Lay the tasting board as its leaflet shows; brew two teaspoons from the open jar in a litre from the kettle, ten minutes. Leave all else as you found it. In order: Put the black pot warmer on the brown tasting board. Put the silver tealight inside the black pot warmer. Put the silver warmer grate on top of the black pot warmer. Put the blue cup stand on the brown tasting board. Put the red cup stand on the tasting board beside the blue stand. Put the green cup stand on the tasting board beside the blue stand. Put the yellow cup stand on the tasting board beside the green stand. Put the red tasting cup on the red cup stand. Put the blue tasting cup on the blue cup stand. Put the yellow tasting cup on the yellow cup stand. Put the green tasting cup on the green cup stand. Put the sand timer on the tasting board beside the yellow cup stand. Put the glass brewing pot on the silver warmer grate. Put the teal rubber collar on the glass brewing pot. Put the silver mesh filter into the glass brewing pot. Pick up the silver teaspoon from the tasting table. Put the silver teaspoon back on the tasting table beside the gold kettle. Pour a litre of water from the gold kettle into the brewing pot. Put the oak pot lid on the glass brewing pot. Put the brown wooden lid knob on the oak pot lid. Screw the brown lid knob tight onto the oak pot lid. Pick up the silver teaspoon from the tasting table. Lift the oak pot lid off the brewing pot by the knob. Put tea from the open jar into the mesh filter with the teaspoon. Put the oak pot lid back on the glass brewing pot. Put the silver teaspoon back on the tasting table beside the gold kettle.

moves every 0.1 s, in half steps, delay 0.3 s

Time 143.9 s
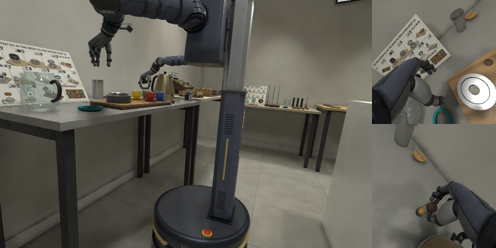C511 R423512644499600501400499508028t515526624i524570625m507569625r490540566l479539559e527451649 L401484497500600500587500450069t515495625i524412625m506411626r490460566l479461560e440444405

Rt501511497i499498499m500497498r500500497l500500498
Rt501513496i499497498m499495498
Rt501508498i499496499m500496499r500500497l501500497
Ri499495499m500495499r500500497
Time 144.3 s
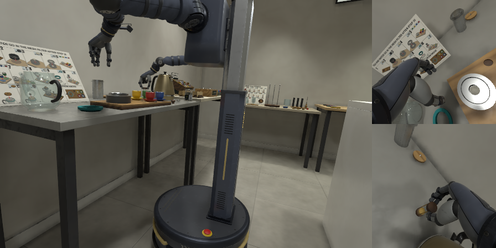C511 R423512644499600501400499508025t515526624i524566626m507567625r490540566l479539560e527451649 L401484497500600500587500450069t515495625i524412625m506411626r490460566l479461560e440444405

Rt500507499l501501497
Rr500500497
hold
Rt500509498i500496499r500501497l500500498
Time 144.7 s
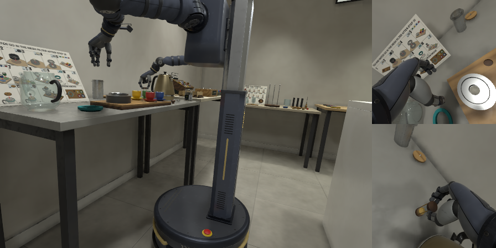C511 R423512644499600501400499508023t516528624i523566625m506567625r490540562l479539556e527451649 L401484497500600500587500450069t515495625i524412625m506411626r490460566l479461560e440444405

hold
hold
Rr500501498l500501498
hold
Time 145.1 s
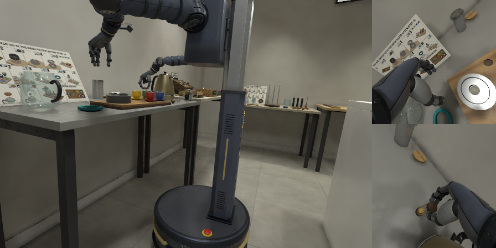C511 R423512644499600501400499508023t515527624i523566625m506566625r490540559l479540554e527451649 L401484497500600500587500450069t515495625i524412625m506411626r490460566l479461560e440444405

hold
Ri499497499r499501499l500501499
hold
hold
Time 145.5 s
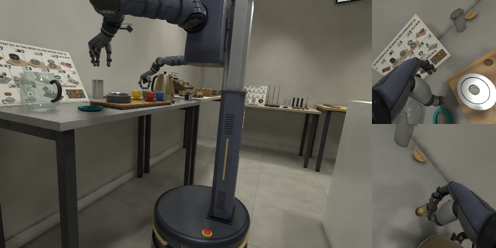C511 R423512644499600501400499508023t515527624i524566625m506566625r490541557l478541551e527451649 L401484497500600500587500450069t515495625i524412625m506411626r490460566l479461560e440444405

hold
hold
hold
hold
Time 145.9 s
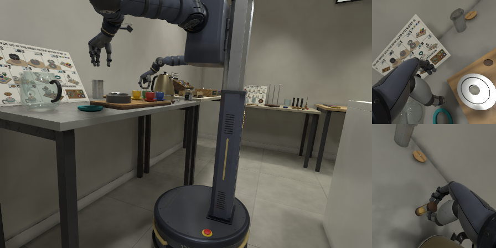C511 R423512644499600501400499508023t515528624i523566625m506566625r490542556l478542551e527451649 L401484497500600500587500450069t515495625i524412625m506411626r490460566l479461560e440444405

hold
hold
hold
hold
